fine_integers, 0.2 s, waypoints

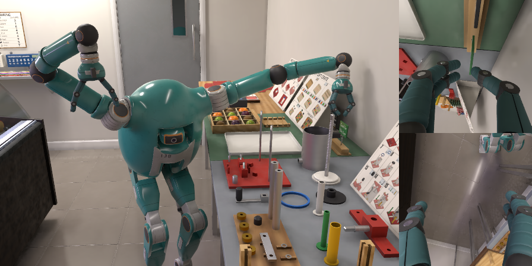R 288 -350 307, 0 0 -100, 0 100 0, 126, tips 0 -75 146, 12 74 147, -12 74 147. L 448 661 171, 35 -29 -89, 45 89 -11, 17, tips 0 17 145, 12 -16 146, -12 -16 146. Base. Camera 1555 -566 629, -85 41 -33, 44 90 -2
28793,-35023,30744,-7,31407,3,12610,0,-7488,14559,1152,7363,14674,-1151,7363,14674,44831,66067,17127,5987,26443,-2891,1664,0,1745,14537,1152,-1625,14644,-1151,-1634,14621,0,0,0

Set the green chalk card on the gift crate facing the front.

28819,-35013,30675,-6,31410,3,12610,0,-7487,14559,1151,7360,14675,-1152,7360,14675,45451,67322,16927,6008,26459,-2791,1621,0,1755,14533,1152,-1679,14617,-1152,-1694,14629,-1,-13,2
